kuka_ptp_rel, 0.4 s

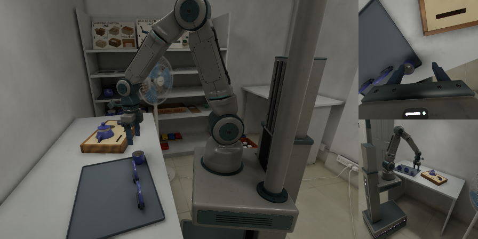R joints -6 13 -18 126 6 41 -12, 432 -67 883, 0 0 -100, -6 -100 0, 74. Torso joints 430. Base. Camera 164 628 1244, 9 -93 -36, -100 -9 -1

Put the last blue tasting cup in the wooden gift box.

PTP_REL {A1 -4.02, A2 -1.21, A3 1.72, A4 6.07, A5 -0.78, A6 -5.26, A7 6.50}
